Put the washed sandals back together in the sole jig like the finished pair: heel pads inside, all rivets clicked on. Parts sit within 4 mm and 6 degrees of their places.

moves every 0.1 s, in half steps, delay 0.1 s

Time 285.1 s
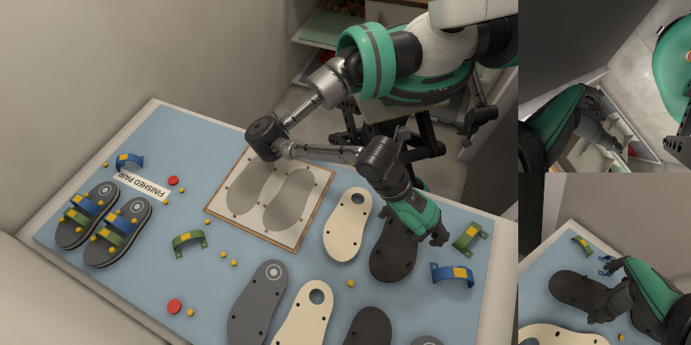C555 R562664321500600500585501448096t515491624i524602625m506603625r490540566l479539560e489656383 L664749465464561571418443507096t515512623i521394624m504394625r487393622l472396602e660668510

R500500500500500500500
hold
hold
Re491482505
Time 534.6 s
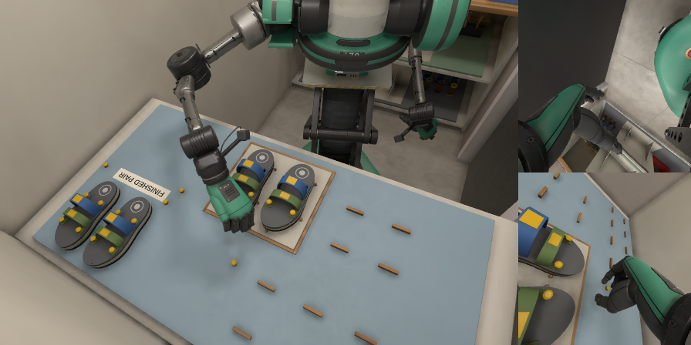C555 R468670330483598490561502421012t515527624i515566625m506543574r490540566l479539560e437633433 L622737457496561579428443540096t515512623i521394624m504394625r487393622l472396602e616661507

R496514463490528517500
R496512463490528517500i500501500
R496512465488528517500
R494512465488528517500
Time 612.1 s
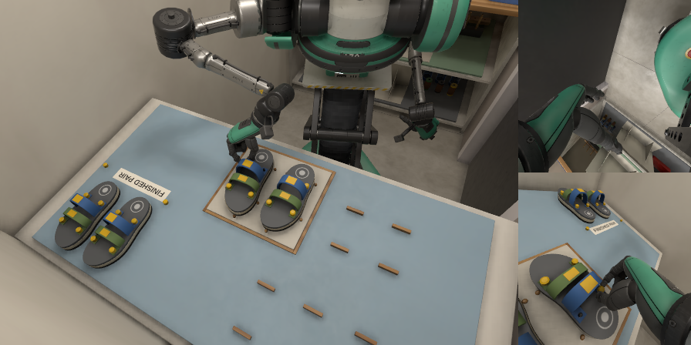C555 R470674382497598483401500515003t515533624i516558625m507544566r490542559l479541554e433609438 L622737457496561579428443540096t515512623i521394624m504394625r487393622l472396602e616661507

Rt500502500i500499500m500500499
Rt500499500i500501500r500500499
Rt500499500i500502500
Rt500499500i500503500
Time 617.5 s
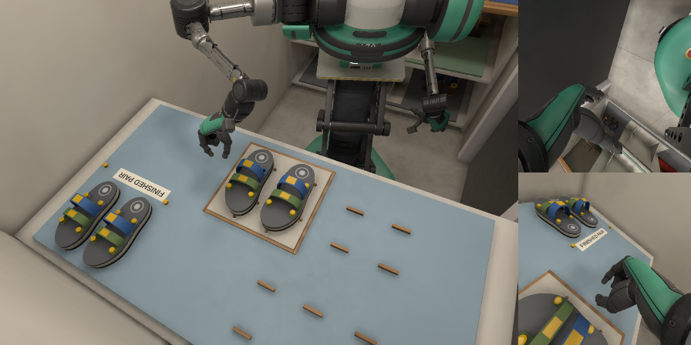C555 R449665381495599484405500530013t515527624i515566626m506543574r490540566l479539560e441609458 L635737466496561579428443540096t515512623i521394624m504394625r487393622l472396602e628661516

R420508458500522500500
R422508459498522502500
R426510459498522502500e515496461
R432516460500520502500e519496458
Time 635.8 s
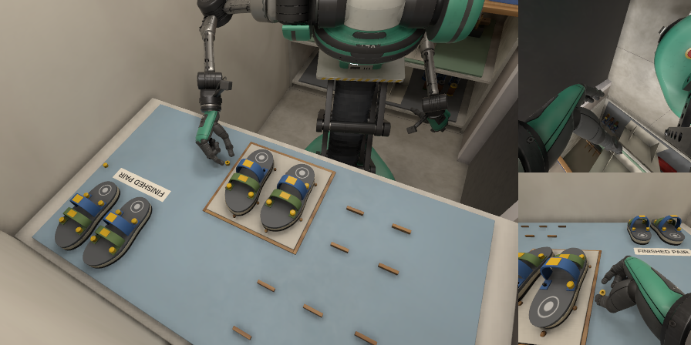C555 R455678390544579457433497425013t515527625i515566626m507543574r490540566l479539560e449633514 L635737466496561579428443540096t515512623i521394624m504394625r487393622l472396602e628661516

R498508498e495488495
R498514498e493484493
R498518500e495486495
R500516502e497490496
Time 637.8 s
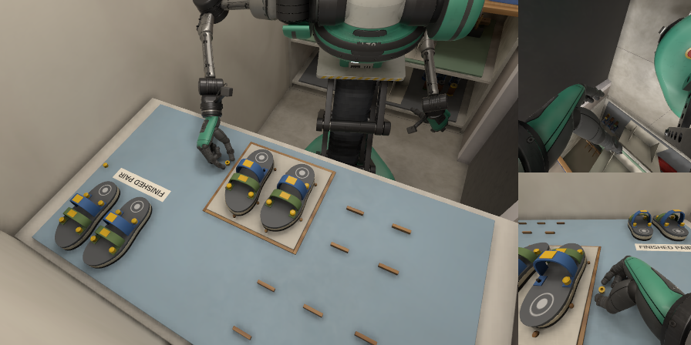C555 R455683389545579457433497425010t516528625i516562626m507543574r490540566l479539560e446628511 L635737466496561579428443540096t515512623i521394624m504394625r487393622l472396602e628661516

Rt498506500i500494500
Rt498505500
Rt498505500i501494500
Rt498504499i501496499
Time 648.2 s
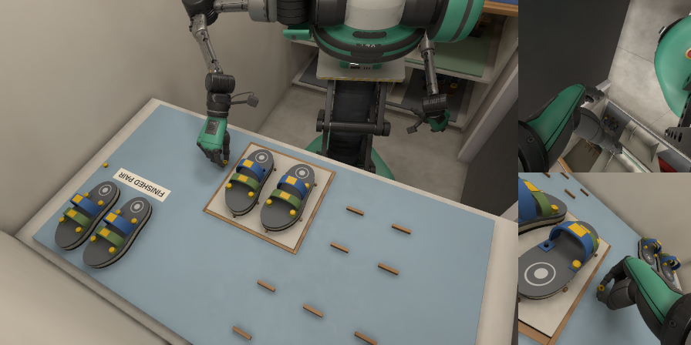C555 R453682390503600493460495408002t515535624i516559625m507544564r490542558l479541553e441622499 L635737465496561579428443540096t515512623i521394624m504394625r487393622l472396602e628661516

R476498529506496515500
R470498535508496519500
R467500536507496523500
R465502540509494525500e513508530
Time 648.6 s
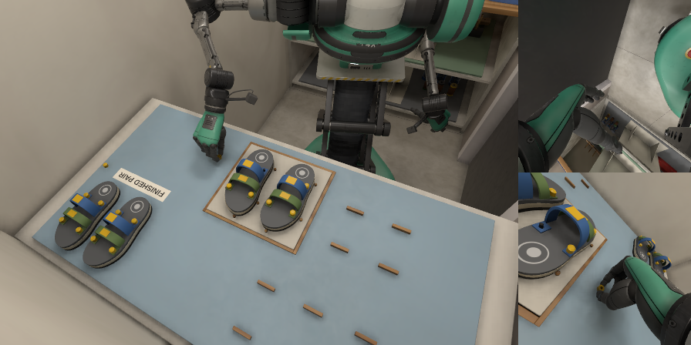C555 R447682397491600498463495407002t515535624i516559625m507544564r490542558l479541553e443623504 L635737466496561579428443540096t515512623i521394624m504394625r487393622l472396602e628661516

R463502544511494527500e514508532
R461500544513494530500e514504532
R459500543513494530500e513500530
R458500545511496529500
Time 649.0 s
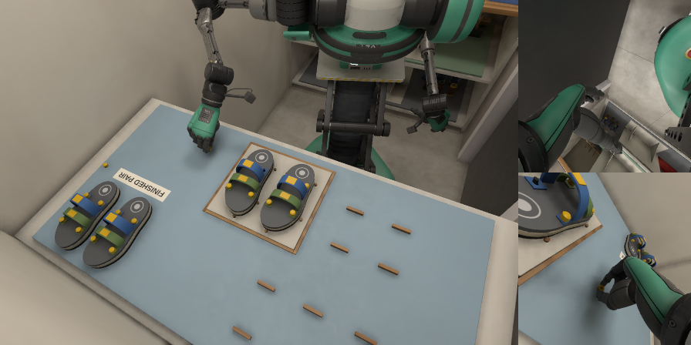C555 R438682406471595505469495405002t515535624i516559625m507544564r490542558l479541553e446624511 L635737466496561579428443540096t515512623i521394624m504394625r487393622l472396602e628661516

R459498543511496529500
R460504546513494530500
R461502542511494529500
R461502542511496529500
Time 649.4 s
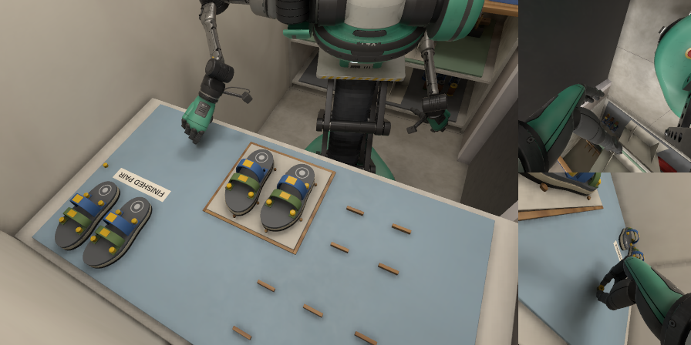C555 R428682416450586510473496404002t515535624i516559625m507544564r490542558l479541553e450622518 L635737466496561579428443540096t515512623i521394624m504394625r487393622l472396602e628661516

R461500542511494529500
R461502544511494529500e521496527
R461504544511496527500e521498527
R468504534509496523500
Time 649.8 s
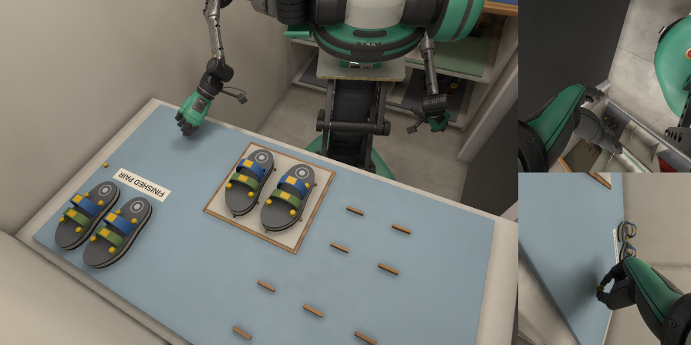C555 R419682425433573514478499403002t515535624i516559625m507544564r490542558l479541553e454621524 L635737466496561579428443540096t515512623i521394624m504394625r487393622l472396602e629661516

R479502524508496517500
R490500513
R498500504502500504500
hold
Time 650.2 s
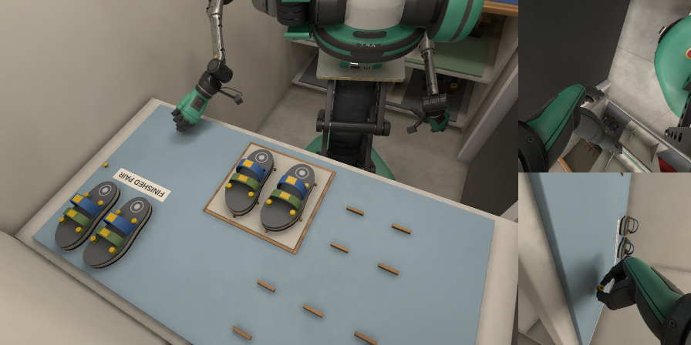C555 R415682430425565516480501402002t515535624i516559625m507544564r490542558l479541553e455620526 L635737466496561579428443540096t515512623i521394624m504394625r487393622l472396602e628661516

hold
R502500502500500504500
R503502504501500510500
R505502507504500517500
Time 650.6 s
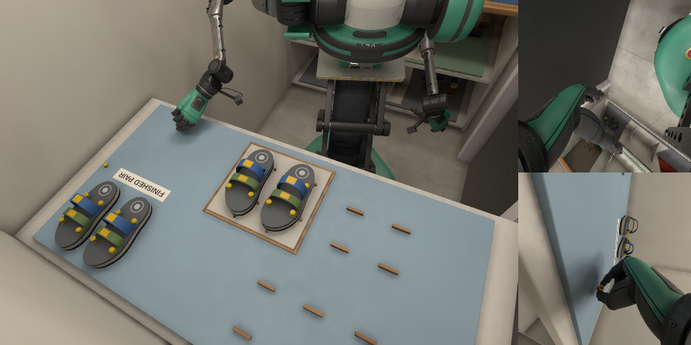C555 R415682430423562516480500402002t515535624i516559625m507544564r490542558l479541553e455620526 L635737466496561579428443540096t515512623i521394624m504394625r487393622l472396602e628661516

R505504507506500521500
R505504505505500523500
R504504502503500523500
R504506502505500523500
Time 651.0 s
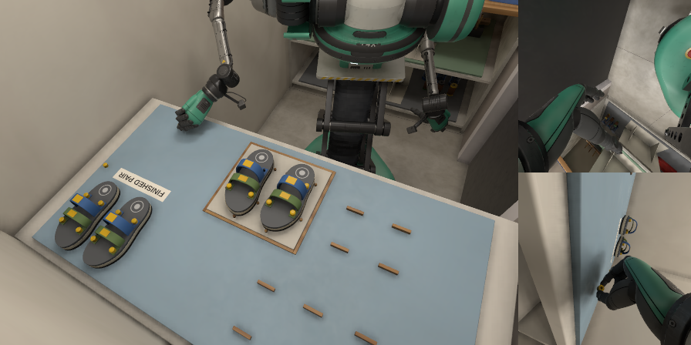C555 R416682431415549518480500402002t515535624i516559625m507544564r490542558l479541553e453621523 L635737466496561579428443540096t515512623i521394624m504394625r487393622l472396602e628661516

R502508502505500523500
R502506500504500519500e479496469
R500504500503500512500e483492474
R500502500501500506500
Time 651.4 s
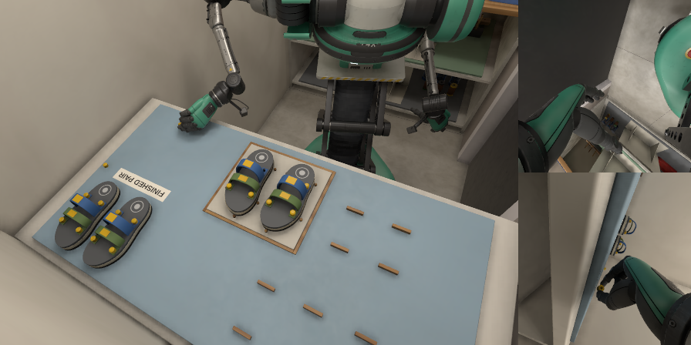C555 R416683432409536519480500402002t515535624i516559625m507544564r490542558l479541553e449620517 L635737466496561579428443540096t515512623i521394624m504394625r487393622l472396602e628661516

hold
hold
hold
hold
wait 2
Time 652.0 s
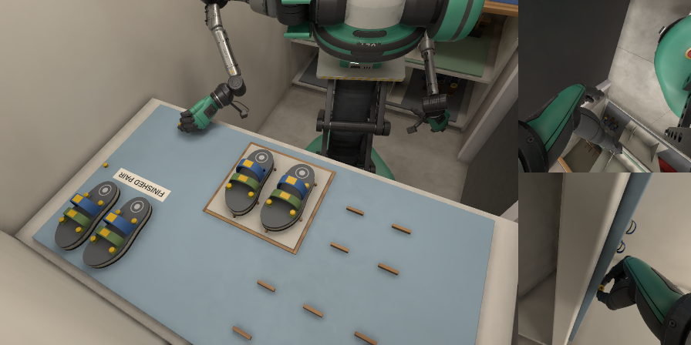C555 R416683432408534519480500402002t515535624i516559625m507544564r490542558l479541553e448620516 L635737466496561579428443540096t515512623i521394624m504394625r487393622l472396602e628661516

hold
hold
R500500502
R500502500
R500504500
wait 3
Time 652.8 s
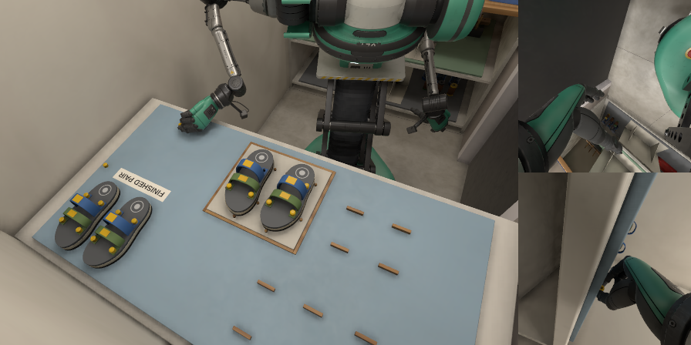C555 R416684432408534519480500402002t515535624i516559625m507544564r490542558l479541553e448620516 L635737466496561579428443540096t515512623i521394624m504394625r487393622l472396602e629661516

Rt500503499i500497499
Rt499500500i500499500
Rt500499500i500501500
Rt500498500i500502500
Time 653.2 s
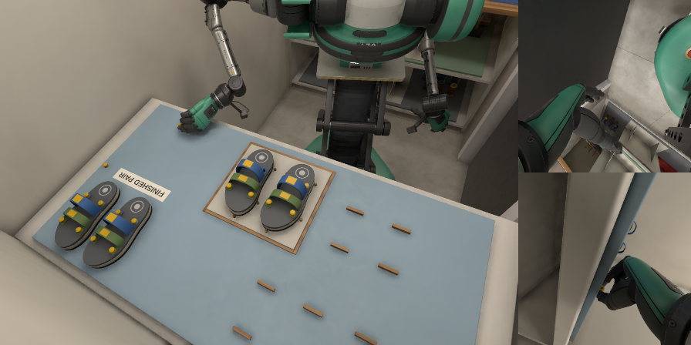C555 R416684432408534519480500402003t515534624i516560625m507544564r490542558l479541553e448620516 L635737466496561579428443540096t515512623i521394624m504394625r487393622l472396602e629661516

Rt501498500i500502500
Rt501497500i500503500
Rt500495500i499505500m500499503r500500502l500499502
Rt499495500i499505500m500499505
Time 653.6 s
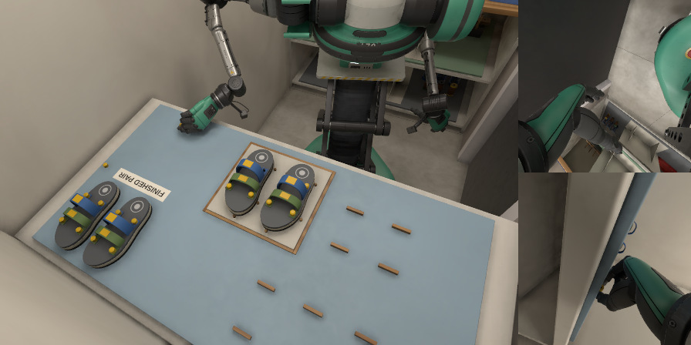C555 R416684432408535519480500402007t516531624i516562625m507544564r490542558l479541553e448620516 L635737466496561579428443540096t515512623i521394624m504394625r487393622l472396602e628661516

Rr501497504l501498503
Rt500498500i500502500r501498504l501498503
Rm499500502
Rm499500502r500500502l500500502
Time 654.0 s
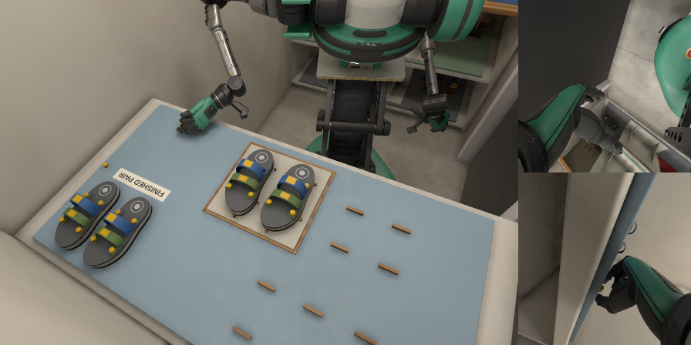C555 R416684432408534519480500402013t515527624i515567625m507543569r491539563l479538556e448620516 L635737466496561579428443540096t515512623i521394624m504394625r487393622l472396602e628661516

Rm500500502r500500502
Rm500500502l500500501
Rm500500502l500500501
R500498500500502496500m500500502r499501501l500500502
R500492498499502490500m500500502
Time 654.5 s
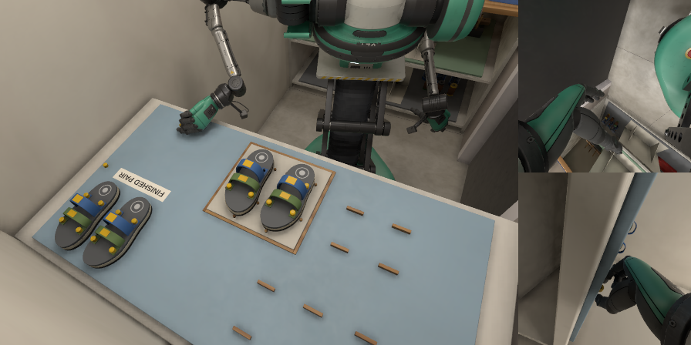C555 R416684432409535520479501402013t515527624i515568625m506543572r490539565l479538559e448620516 L635737466496561579428443540096t515512623i521394624m504394625r487393622l472396602e629661516

R500488498496500481500
R500486500493498473500m500501501
R498486502492500469500
R496490502492500469500
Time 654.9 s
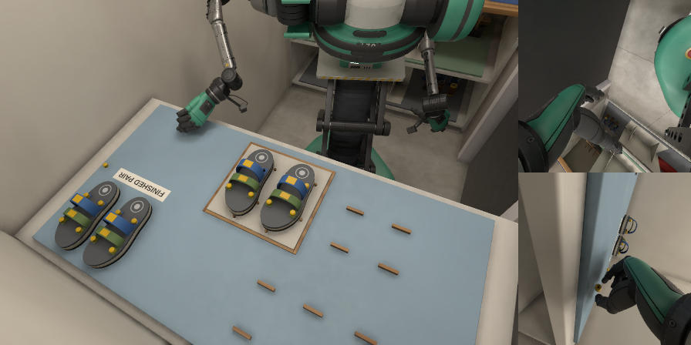C555 R416682432416552518479501402014t515527624i515568625m506543574r490540566l479539560e453618523 L635737466496561579428443540096t515512623i521394624m504394625r487393622l472396602e628661516

R496494502492498467500
R496494503492498467500
R496492503492500467500
R496494503492500467500e516490516
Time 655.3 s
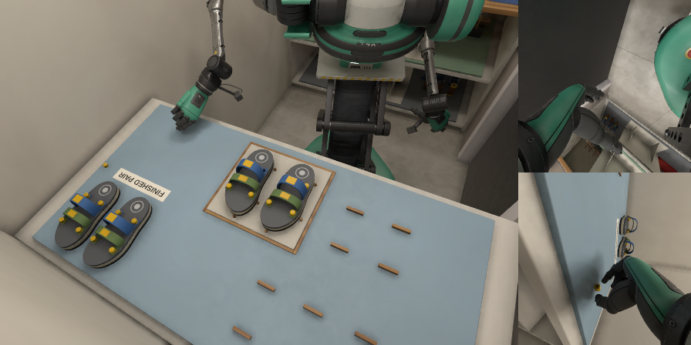C555 R415681432431571514480500402014t515527624i515568625m506544574r490540566l479539560e458616528 L635737466496561579428443540096t515512623i521394624m504394625r487393622l472396602e628661516

R494496501492500467500e513488512
R494496501492500467500e509482507
R494496501492500467500e506478503
R494494501492500467500e502474500
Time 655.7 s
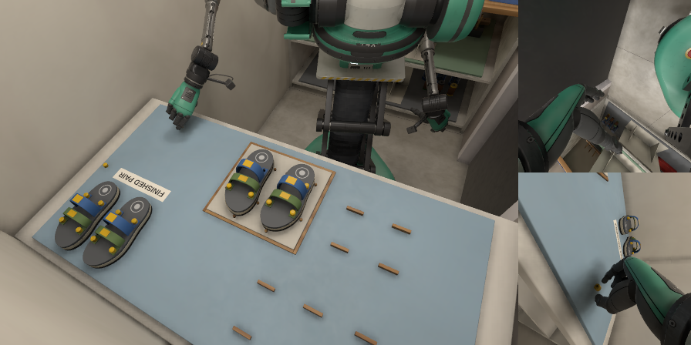C555 R415681432451587509480499402014t515527624i515568625m506544574r490540566l479539560e460612530 L635737465496561579428443540096t515512623i521394624m504394625r487393622l472396602e629661516

R494496503492500467500e500474496
R496496503492500467500e499476494
R496498502492500467500e497482494
R496498502492500467500e495492493
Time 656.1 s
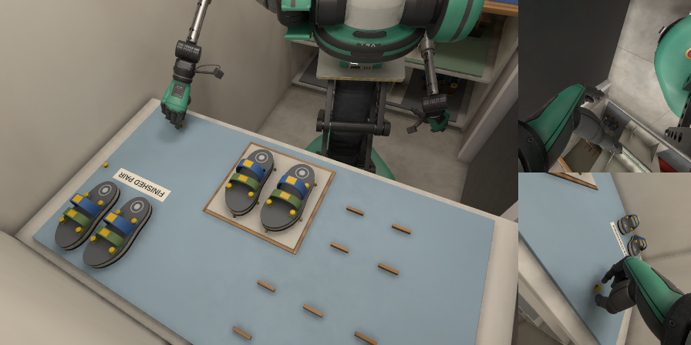C555 R415681432473596504480498402014t515527624i515568625m506544574r490540566l479539560e459607529 L635737466496561579428443540096t515512623i521394624m504394625r487393622l472396602e628661516

R496500502492500467500
R496500502490500467500
R496500502491498471500
R496500500493498477500
